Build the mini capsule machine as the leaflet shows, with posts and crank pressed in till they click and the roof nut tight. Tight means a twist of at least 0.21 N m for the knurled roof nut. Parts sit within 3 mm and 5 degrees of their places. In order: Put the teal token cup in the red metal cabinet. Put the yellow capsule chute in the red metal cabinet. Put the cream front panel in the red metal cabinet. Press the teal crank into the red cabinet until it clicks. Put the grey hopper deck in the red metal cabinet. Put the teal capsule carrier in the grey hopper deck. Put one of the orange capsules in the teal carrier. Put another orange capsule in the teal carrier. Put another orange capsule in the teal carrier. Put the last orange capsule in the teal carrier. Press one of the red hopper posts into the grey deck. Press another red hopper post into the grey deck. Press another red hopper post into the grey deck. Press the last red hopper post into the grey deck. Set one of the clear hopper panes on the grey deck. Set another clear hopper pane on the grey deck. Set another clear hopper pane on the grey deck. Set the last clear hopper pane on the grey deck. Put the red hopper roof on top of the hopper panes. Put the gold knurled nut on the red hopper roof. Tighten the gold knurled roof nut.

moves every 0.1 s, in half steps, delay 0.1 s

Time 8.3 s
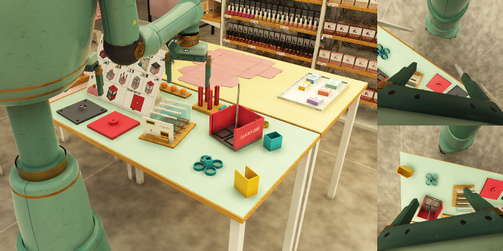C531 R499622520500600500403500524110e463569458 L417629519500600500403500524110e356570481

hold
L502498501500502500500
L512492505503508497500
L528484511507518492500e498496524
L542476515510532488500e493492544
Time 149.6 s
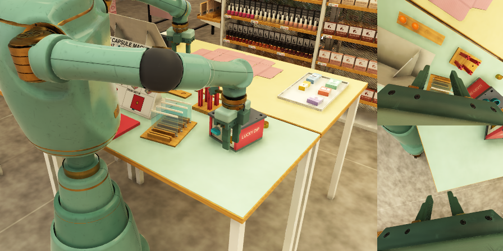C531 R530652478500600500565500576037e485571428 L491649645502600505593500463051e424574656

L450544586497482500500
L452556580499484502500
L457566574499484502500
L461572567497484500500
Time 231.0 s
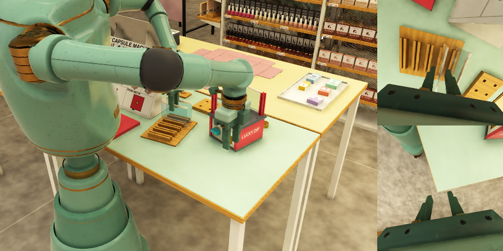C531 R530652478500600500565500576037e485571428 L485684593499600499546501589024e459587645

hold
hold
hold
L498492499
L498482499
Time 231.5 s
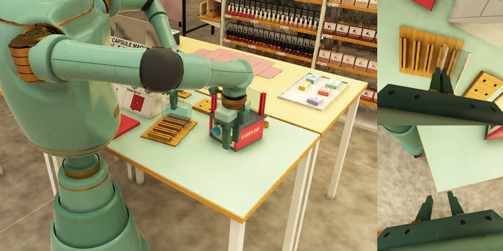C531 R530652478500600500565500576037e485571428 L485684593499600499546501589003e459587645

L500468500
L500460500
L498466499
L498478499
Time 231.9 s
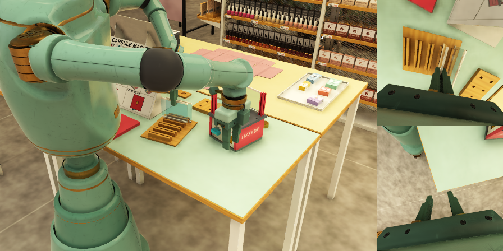C531 R530652478500600500565500576037e485571428 L485678593500600499546501589003e456585647

L498488499
hold
hold
hold
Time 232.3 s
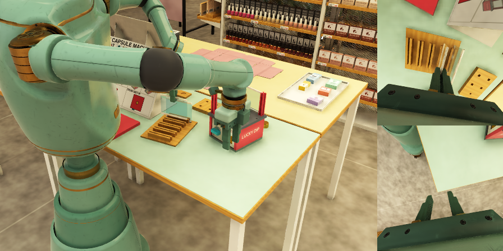C531 R530652478500600500565500576037e485571428 L485675592499600499546501589003e455584648

L507486498500496500500
L515468492500492500500
L529444485500486500500
L540424479500482500500
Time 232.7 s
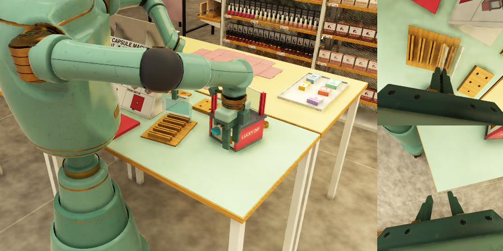C531 R530652478500600500565500576037e485571428 L487670591499600499542501591003e456583648

L545416475500478500500
L549412474500478500500
L549412474500478500500e531454482
L548412475500478500500
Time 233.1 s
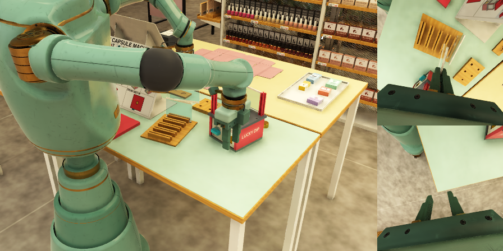C531 R530652478500600500565500576037e485571428 L497652586500600499527501596003e460576646

L548412475500476500500
L549412474502476501500
L552412473502478501500
L555414473500476500500
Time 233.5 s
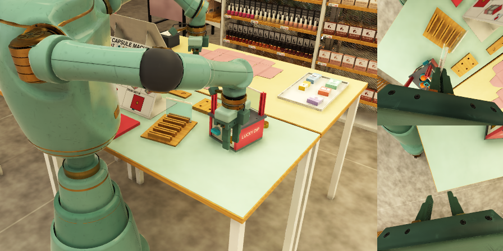C531 R530652478500600500565500576037e485572427 L508633581499600499509501600003e467566640

L561426468500472497500
L570438465501468498500
L579460460500462500500
L587482454500460500500
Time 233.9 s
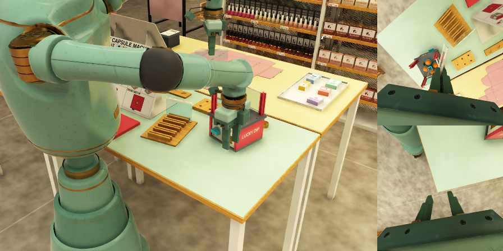C531 R530652478500600500565500576037e485572428 L522617573499600500486500599003e475556630

L590508454500458497500
L589526455500458497500
L586538455500460497500
L581544459500462497500
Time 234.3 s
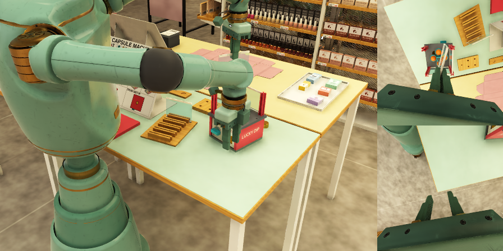C531 R530652478500600500565500576037e485572427 L542620563499600499456500590003e487555613

L571548464500466497500
L556548472500474497500
L531540485500486497500
L511530496500494497500
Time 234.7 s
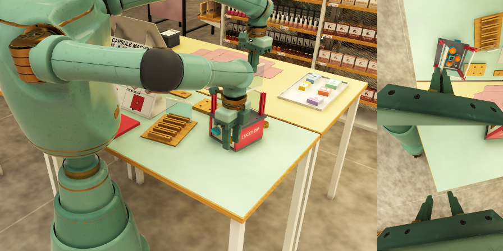C531 R530652478500600500565500576037e485572427 L556630556499600499437500578003e495563596

L502518501
L499510502
hold
hold
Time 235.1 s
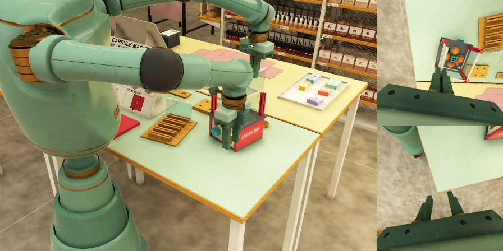C531 R530652478500600500565500576037e485572427 L557633556500600499436501577003e496566594

hold
L499506502503500500500
L500514500504502498500
L500516500
L500512500
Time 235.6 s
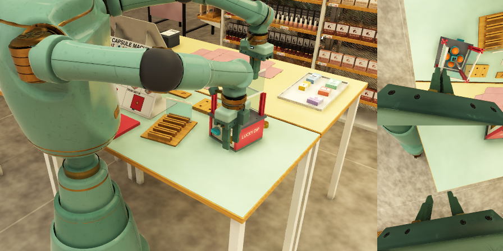C531 R530652478500600500565500576037e485572427 L557635556501600500437500577003e496566594

L499506502
hold
hold
L500500500
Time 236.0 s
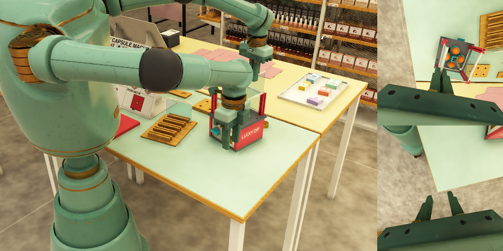C531 R530652478500600500565500576037e485572427 L557636556501600501437500578003e496567594

hold
L497500500
L500516500
L500534500
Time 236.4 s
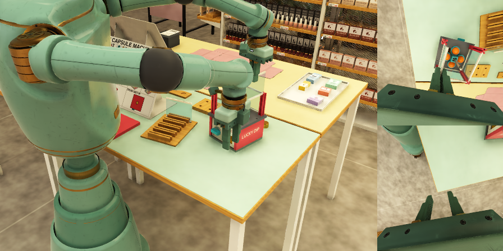C531 R530652478500600500565500576037e485572427 L557637556501600501437500578003e496568594

L500550500
L499560502
L497562500499500502500e502532489
L497558500
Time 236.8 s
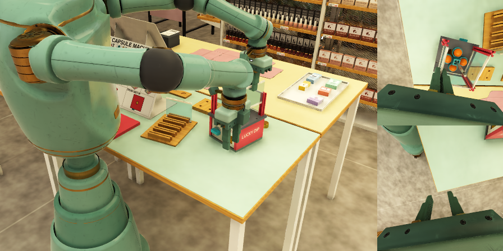C531 R530652478500600500565500576037e485572427 L557647556500600501437500578003e497574592

L498544499
L497530500
L499518502
L499512502
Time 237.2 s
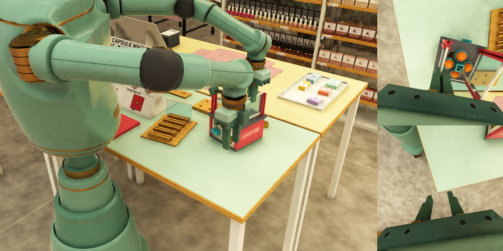C531 R530652478500600500565500576037e485571428 L557657556500600500437500578003e497579590

L500506500
hold
hold
hold
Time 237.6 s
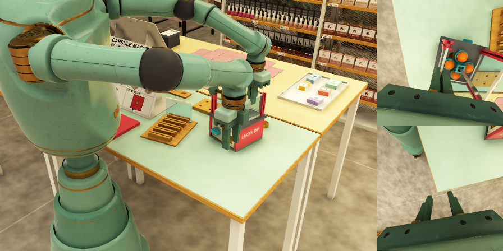C531 R530652478500600500565500576037e485571428 L557659556500600500437500577003e497581590

L499504502500500500521
hold
hold
hold
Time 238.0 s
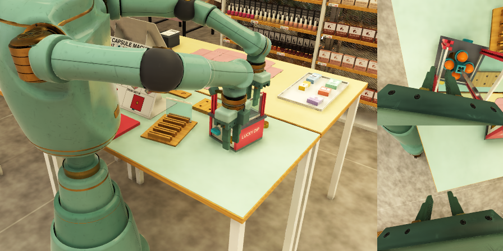C531 R530652478500600500565500576037e485571428 L557659556499600500437500577024e497581590

L498488499
L498470499
L499450502
L499432502
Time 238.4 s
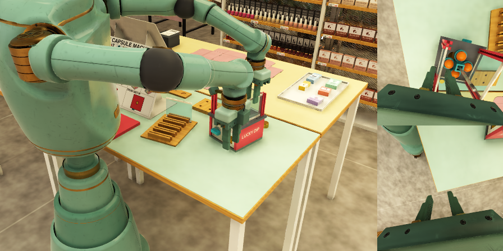C531 R530652478500600500565500576037e485571428 L557655556500600500437500577024e497579590

L496434502500502500500
L495452503
L482466511500508500500
L463470524500518500500
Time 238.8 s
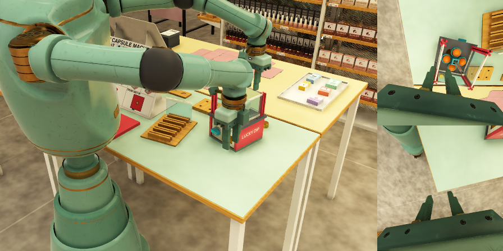C531 R530652478500600500565500576037e485571428 L556643556500600500438500578024e497572594

L438476541500530500500e475466578
L418482556499538502500e460466595
L408492561500544503500e452480599
L407496562502546501500e447492595
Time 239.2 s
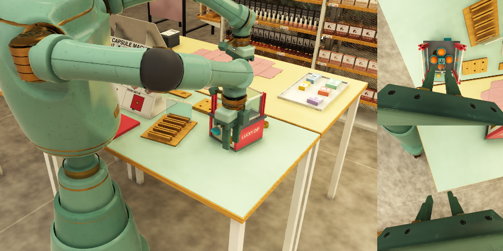C531 R530651478500600500565500576037e485571428 L542638566501600499458501591024e491565610

L405510564500546503500
L410512562500546503500
L407526562500544503500
L407538562502544501500
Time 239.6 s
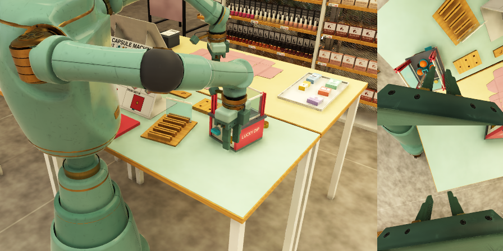C531 R530652478500600500565500576037e485572427 L522640579501600500491500600024e478565630

L414550557502542501500
L422558554502538501500
L426566549500536503500
L428570546500534503500
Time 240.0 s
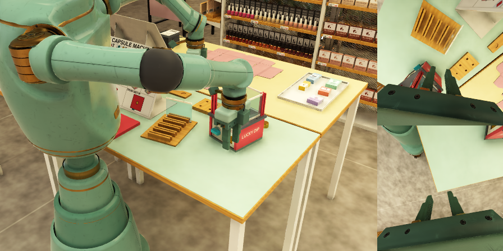C531 R530652478500600500565500576037e485572427 L504652592501600500521500598024e463573644

L434572543500532500500
L443572538500528500500
L458560527500520500500
L478540513
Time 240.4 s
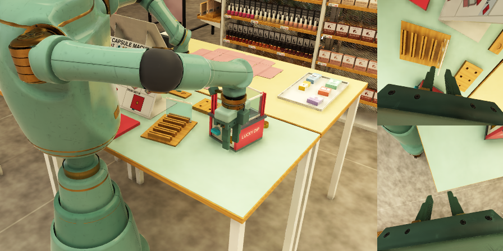C531 R530652478500600500565500576037e485572427 L491668601500600500543500590024e451580650

L493524502
L500514500
L500506500
hold
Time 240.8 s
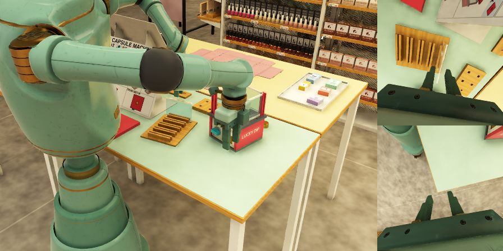C531 R530652478500600500565500576037e485572427 L490673601500600500545500589024e450582650

hold
hold
L494512498e511498494
L490526494e514502493
L490536494500500500500
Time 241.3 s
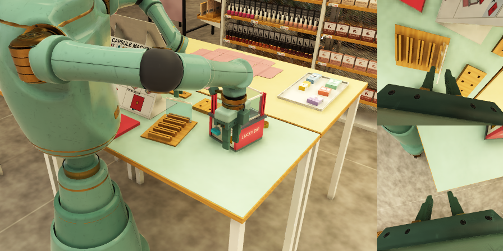C531 R530652478500600500565500576037e485572427 L489674601500600500545500589024e451581650

L493540496
L497536500
L498528499
hold
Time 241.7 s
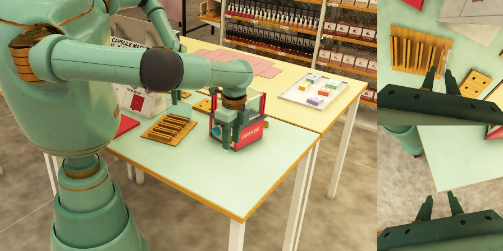C531 R530652478500600500565500576037e485571428 L488682600500600500545500589024e454584648

L500502500
hold
L499500502500500500476
hold
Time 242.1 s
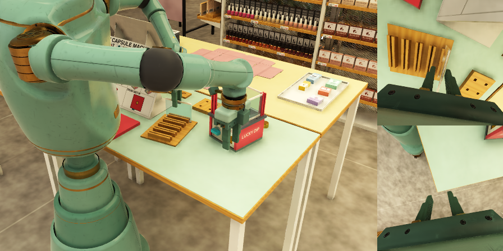C531 R530652478500600500565500576037e485571428 L488684600500600500545500589024e455585648

hold
hold
L498498499
L498490499
L500482497
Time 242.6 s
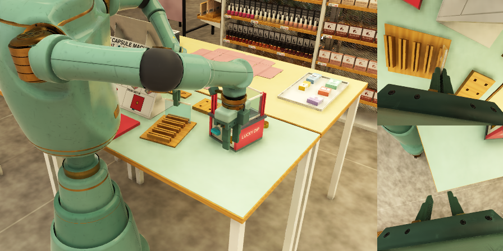C531 R530652478500600500565500576037e485571428 L487684601500600500545500589003e455585648

L500470497
L500460500
L500464500
L497476500
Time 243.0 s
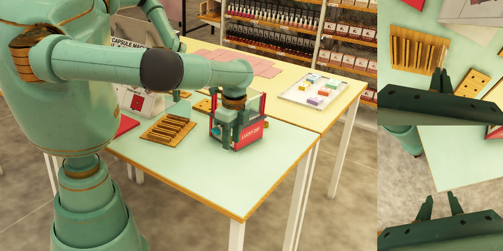C531 R530652478500600500565500576037e485571428 L488678600500600500545500589003e452583649

hold
L500496500
hold
hold
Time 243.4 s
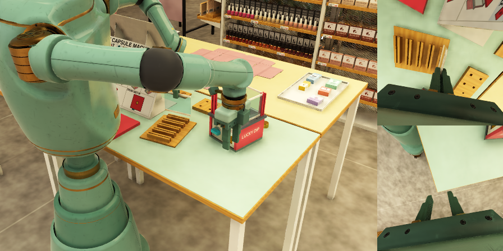C531 R530652478500600500565500576037e485571428 L487675600500600500545500589003e451582650

L505490494500502500500
L510476485500506500500
L522454469500510500500
L532436456500514500500
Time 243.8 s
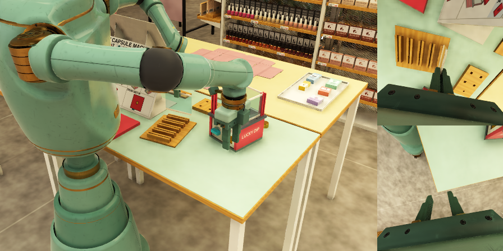C531 R530652478500600500565500576037e485571428 L489672599500600500547500589003e452581649

L537426448502516501500
L540424445502518501500e553462472
L541422446500518500500e550458469
L540420447500516500500
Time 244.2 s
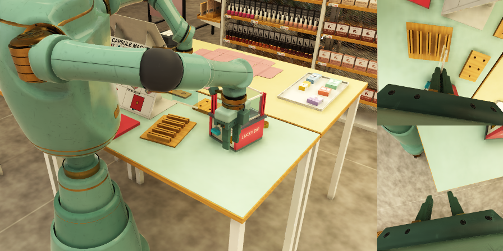C531 R530652478500600500565500576037e485572428 L497657588500600501557500582003e461576645

L539420446500516500500
L538422443500518500500
L543424444500518500500
L547428445500518500500
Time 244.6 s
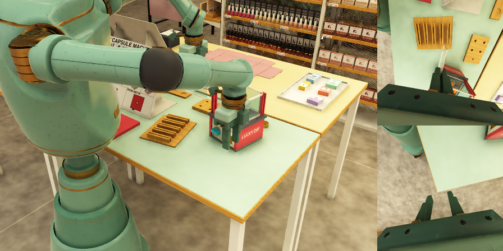C531 R530652478500600500565500576037e485572428 L505640577500600501567500574003e471567637

L554436446500516500500
L561446447500514500500
L569470457500510500500
L573496468498506499500
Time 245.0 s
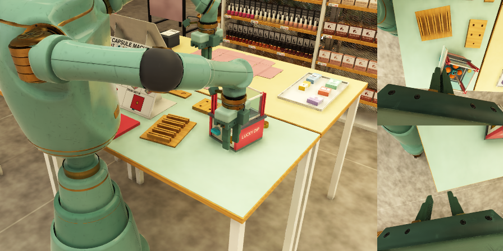C531 R530652478500600500565500576037e485572428 L517626565499600501576500566003e481559625

L566520478
L558534484
L535534493
L511526499
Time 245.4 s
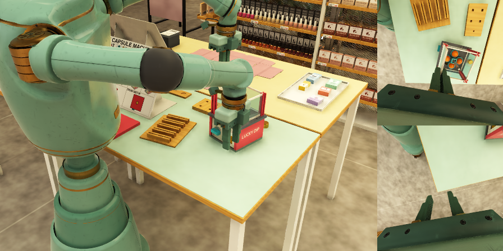C531 R530652478500600500565500576037e485572428 L532629559498600500577501563003e488562615

L500516503
L500508503
hold
hold
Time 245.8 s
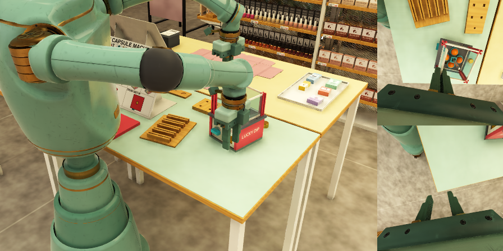C531 R530652478500600500565500576037e485572428 L534633559499600500577500563003e489565614

hold
L497500500
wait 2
L500506500
L497512500498500499500
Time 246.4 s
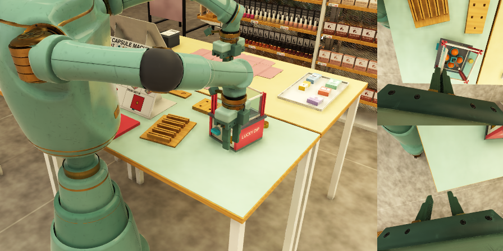C531 R530652478500600500565500576037e485572427 L534633559499600500577500563003e489565614

L497512500
L500510500
L500506500
hold
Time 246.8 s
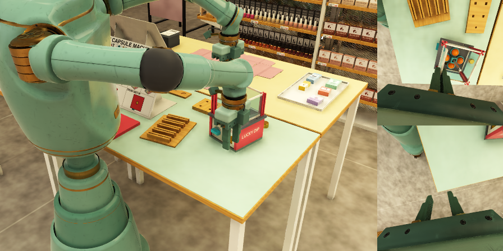C531 R530652478500600500565500576037e485572427 L533636559500600500577500564003e489567614

hold
L497516500
L497534500
L500550500
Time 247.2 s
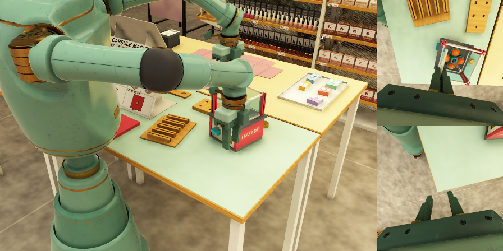C531 R530652478500600500565500576037e485572427 L533638559500600500577500563003e489568614

L500560500498500499500
L499564502
L499560502
L500546500
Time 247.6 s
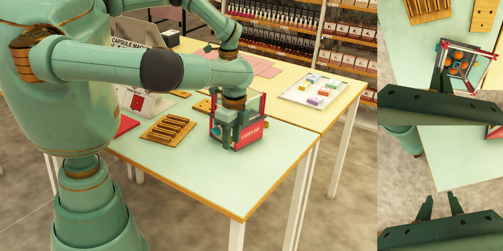C531 R530652478500600500565500576037e485572427 L534650559500600499577501563003e490575614

L500528500500500497500
L498518499
L498512499
L498508499
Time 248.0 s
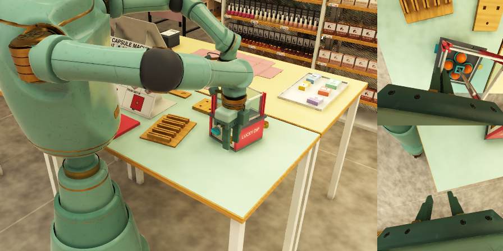C531 R530652478500600500565500576037e485572427 L534658559501600499577500564003e490580613

hold
hold
L499504502
L499504502497500500521
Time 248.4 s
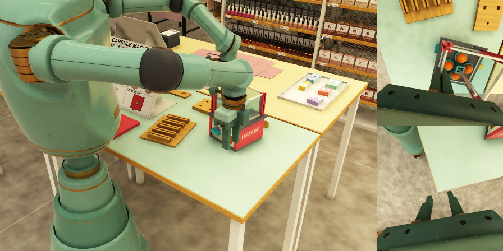C531 R530652478500600500565500576037e485572427 L534658559501600500577500563003e490580612

hold
hold
hold
L498496499
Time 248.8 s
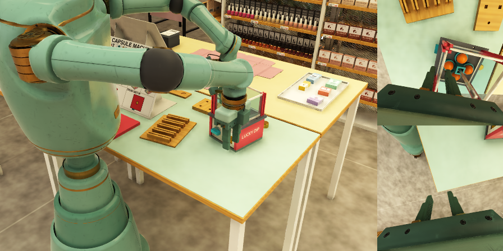C531 R530652478500600500565500576037e485572428 L534659559500600499577500563024e490580613

L498482499
L499464502
L496452502
L489450504500504500500e493466515
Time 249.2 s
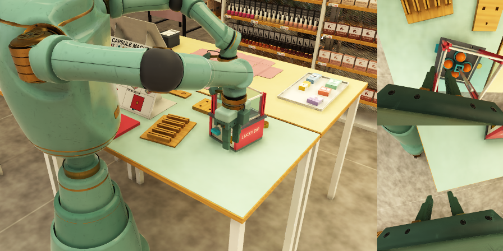C531 R530652478500600500565500576037e485572427 L533654559501600498577500563024e490578614

L464462514497516497500e480472536
L438478526494528495540
L417490534491538495540
L405496537490542497531
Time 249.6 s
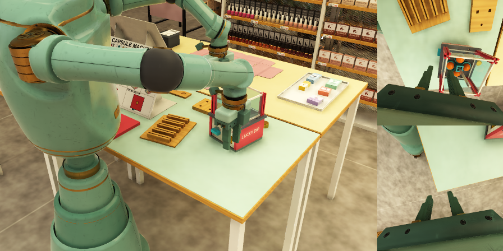C531 R530652478500600500565500576037e485571427 L524647563504600495586500551050e485573622

L399500537487544497500
L399504537487546497500
L398510536489546498500
L398518536489544501500
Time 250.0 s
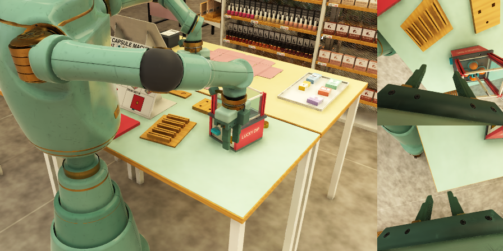C531 R530652478500600500565500576037e485572427 L503647571504599485598499520066e469576639

L399526534487542502500
L402534534487542502500
L405542534487542502500
L407548534489540504500
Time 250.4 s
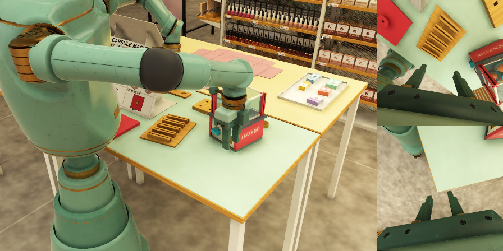C531 R530652478500600500565500576037e485572427 L482654579497597476599500488066e450580651

L412554535489538504500
L412558535489536504500
L412558535490536505500
L413556533492536503500
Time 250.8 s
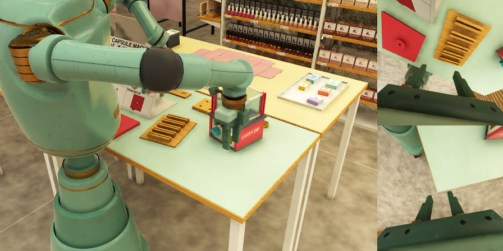C531 R530652478500600500565500576037e485572427 L462666586487594470592500461066e434581655

L412554532493532505500
L410550531493528505500
L406546530496522505500
L407542528497514503500
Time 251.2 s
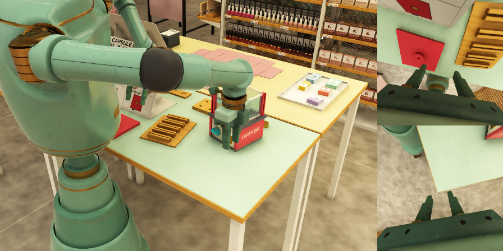C531 R530652478500600500565500576037e485572427 L443678593477592469581500441066e426580656

L412540522499508502500
L427538514
L455530503
L480522496
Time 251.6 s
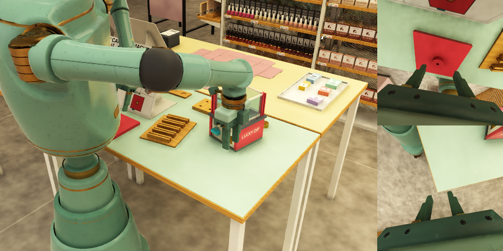C531 R530652478500600500565500576037e485572428 L426687597474592469578500437066e423580656

L493514496
L497508497
hold
hold
